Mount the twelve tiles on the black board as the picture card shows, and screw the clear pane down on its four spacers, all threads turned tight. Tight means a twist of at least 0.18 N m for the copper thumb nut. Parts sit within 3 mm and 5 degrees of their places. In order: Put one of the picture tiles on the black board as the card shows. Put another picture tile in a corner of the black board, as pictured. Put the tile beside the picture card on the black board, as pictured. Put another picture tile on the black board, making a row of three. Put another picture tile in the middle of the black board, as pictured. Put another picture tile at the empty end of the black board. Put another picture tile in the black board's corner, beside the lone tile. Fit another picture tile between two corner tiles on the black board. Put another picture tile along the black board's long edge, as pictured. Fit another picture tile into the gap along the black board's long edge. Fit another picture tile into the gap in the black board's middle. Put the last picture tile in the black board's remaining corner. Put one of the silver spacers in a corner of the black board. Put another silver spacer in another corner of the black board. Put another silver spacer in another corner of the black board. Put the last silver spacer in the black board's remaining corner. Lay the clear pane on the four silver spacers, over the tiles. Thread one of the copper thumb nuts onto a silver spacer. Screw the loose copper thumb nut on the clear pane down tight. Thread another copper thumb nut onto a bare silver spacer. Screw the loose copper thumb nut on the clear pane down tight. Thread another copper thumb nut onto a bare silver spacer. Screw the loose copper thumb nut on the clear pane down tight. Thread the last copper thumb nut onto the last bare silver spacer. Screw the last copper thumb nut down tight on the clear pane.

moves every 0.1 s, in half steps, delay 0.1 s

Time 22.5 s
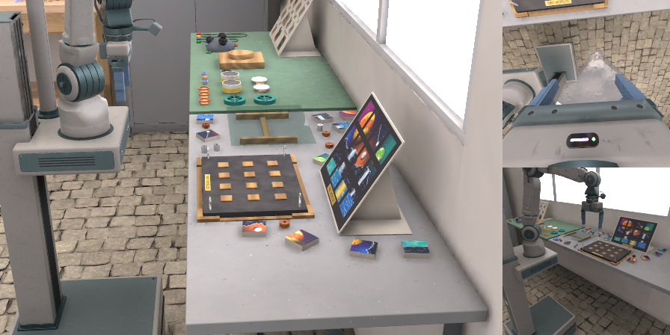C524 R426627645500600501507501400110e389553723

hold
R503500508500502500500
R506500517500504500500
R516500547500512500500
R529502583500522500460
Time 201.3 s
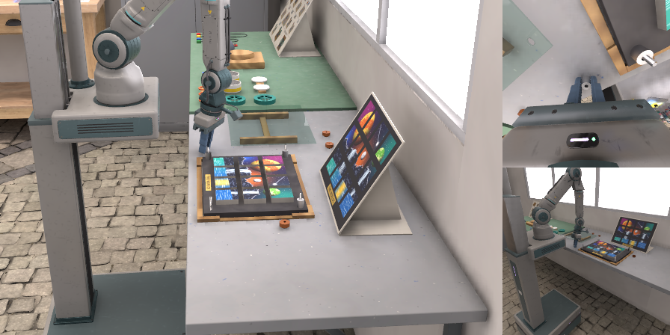C524 R466701733482598509456500410017e468556732

R500432494
R502416480501498502500
R506414450501492502500
R508428418500488500500
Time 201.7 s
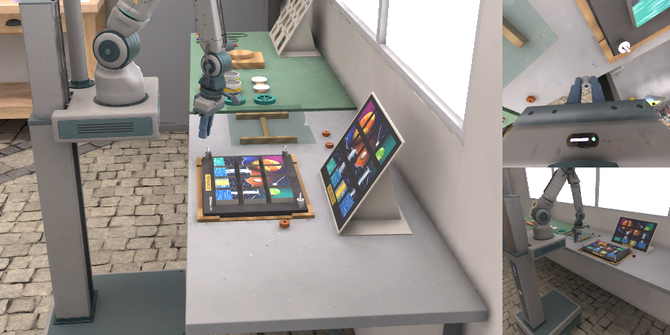C524 R467686730482598509457501410017e457546736

R514458387500484500500
R516486368501482502500
R517500363501480502500
R516502366498480501500
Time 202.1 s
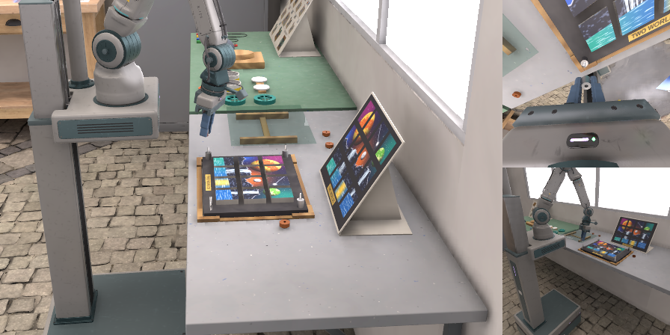C524 R469679707480598508468501405017e449543730

R514502366498480499500
R514502366498482499500
R511502365500482500500
R509500365500482500500
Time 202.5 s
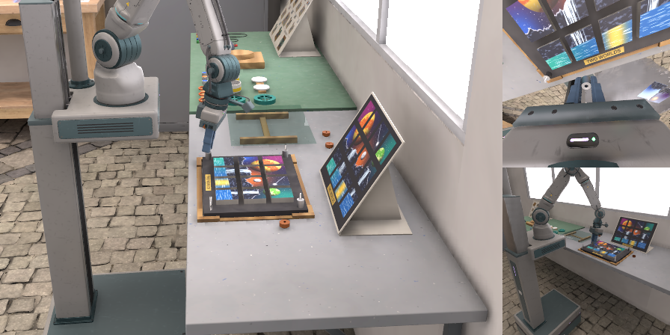C524 R472679679480598505481501402017e452548717

R512500367498480501500
R514500368498480499500
R515500370499480498500
R512502375500482500500
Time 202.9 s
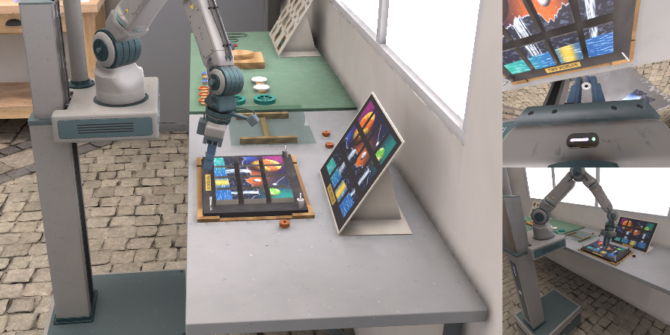C524 R475679651479598502495501400017e453557703

R511510398498484501500
R510520430498488499500
R506528465498492499500
R500530487
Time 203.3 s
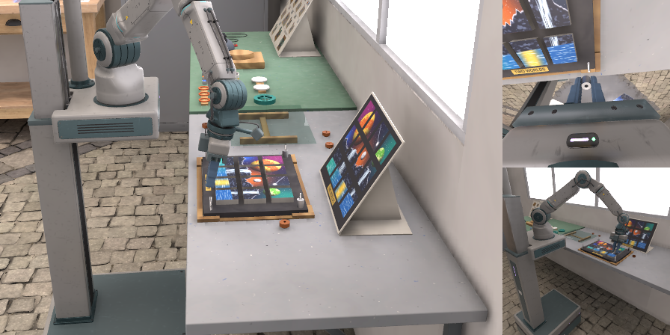C524 R477682632479598500505501400017e454567691

R500522500500498500500
R501510502
hold
hold
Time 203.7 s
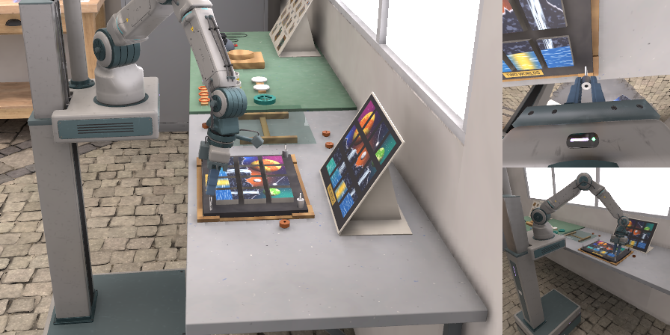C524 R477686631479598499507501400017e455570689

R501500502
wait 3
R500504500
R500510500
R500514500
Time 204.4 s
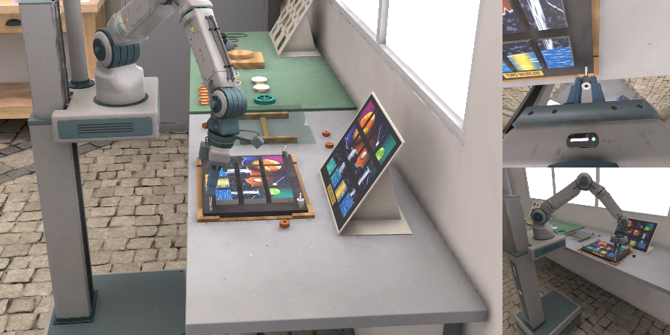C524 R477686632479598499507501400017e455570689

R500514500
R500512500
R500508500
hold
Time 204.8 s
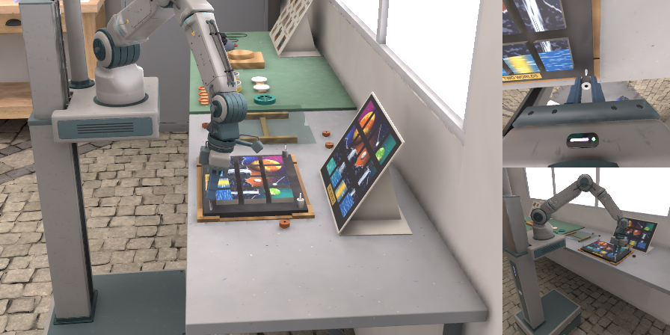C524 R477689631479598499507501400017e456572688

hold
hold
R501508502
R501518502
R501526502
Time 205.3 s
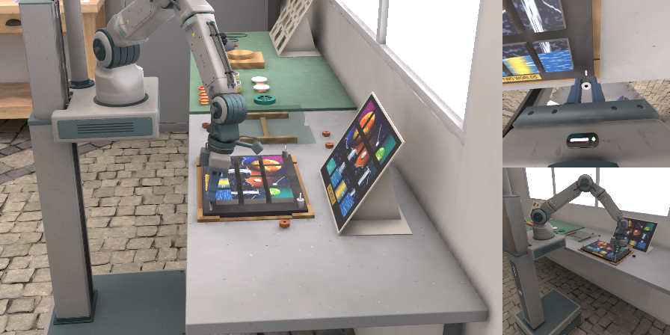C524 R477690632479598499507501400017e456572688

R501528502
R501524502
R501520502
R501512502
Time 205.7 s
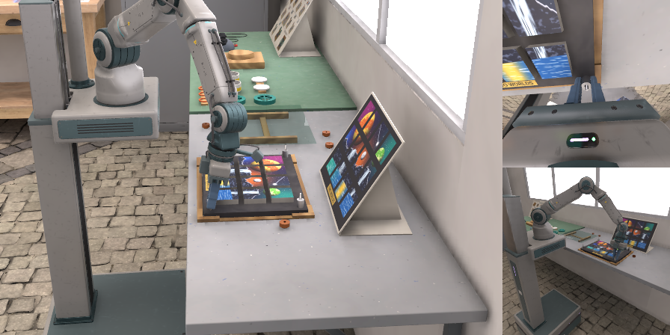C524 R477696632479598499507500400017e457576686

R501506502
hold
hold
R501500502500500500514
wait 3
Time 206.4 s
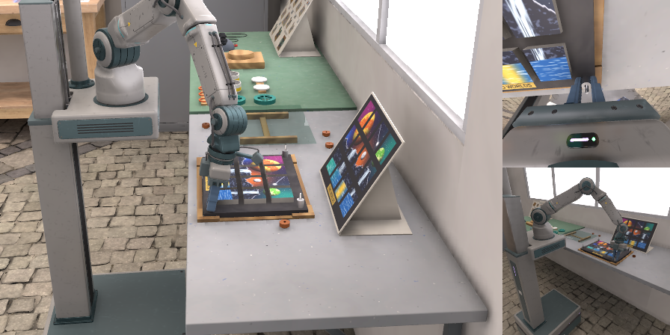C524 R477697632479598499507500400017e458577686

hold
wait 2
R499500498
hold
hold
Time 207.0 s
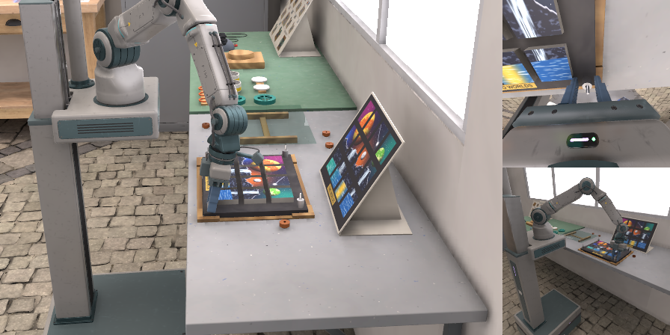C524 R477697632479598499507501400031e458577686

hold
R498480501
R498458501
R500432500
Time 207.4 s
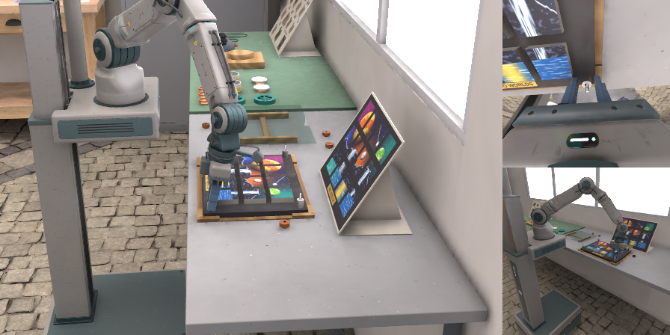C524 R477695632479598499507501400031e458576686

R503418503
R511418515500506500500
R519432534501512498500
R538462570501522496500
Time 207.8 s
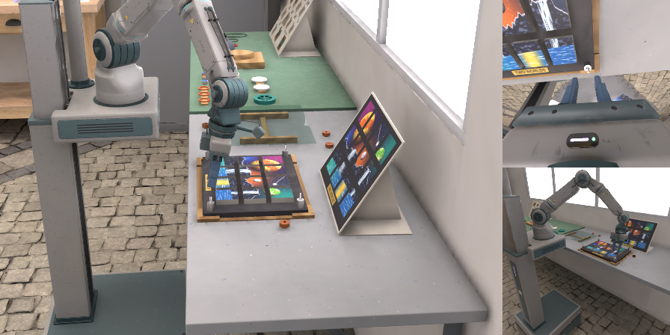C524 R478679634480598499504500400031e454567691

R555486598500530494500
R567500616500534494500
R567500617500536494500
R568502619500536494500
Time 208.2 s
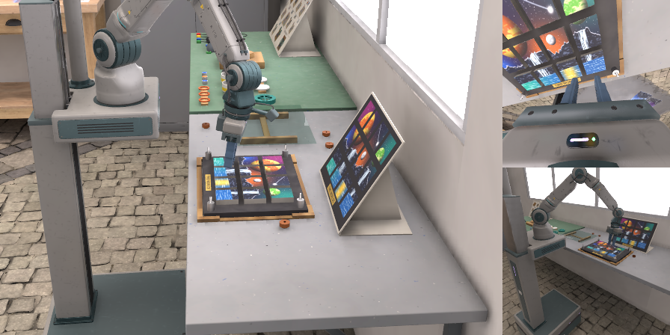C524 R490676654484599503483500401031e456560702

R571500623498536492500
R571500625498536492500
R571498623498536492500
R568500621498536494500
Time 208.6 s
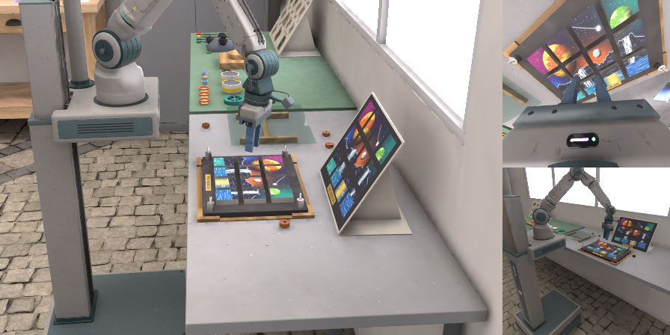C524 R504676680491599505458500409031e461556716

R566502622498536494500
R566500622496536495500
R565498618496536493500
R565500616496536493500
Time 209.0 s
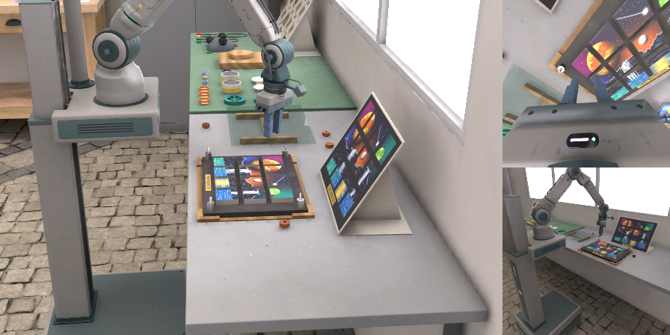C524 R518676705496600504436500423031e466555731

R562502613496536495500
R550504596497530497500
R539502572497524497500
R520502540497514497500
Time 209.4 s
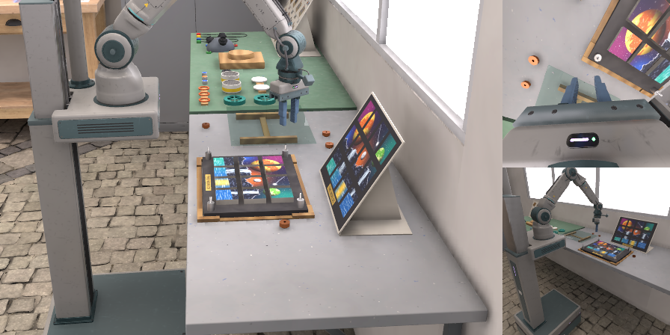C524 R530676726500600501420501440031e470556746

R512500517499506498500
R504500505
R502498501500500500500
hold
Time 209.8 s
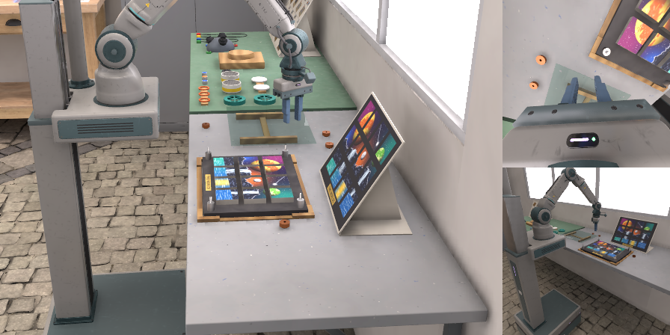C524 R532676730501600501417501444031e471557750

hold
B499500500
B492500499
R498500499 B479500497
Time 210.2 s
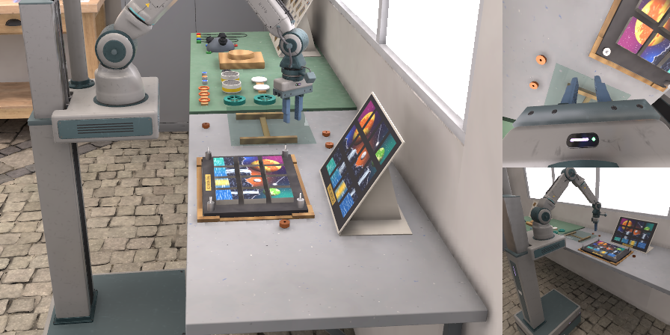C524 R532676730501600500417501444031e471557750

B464500495
B451500493
B442500492
B438501492
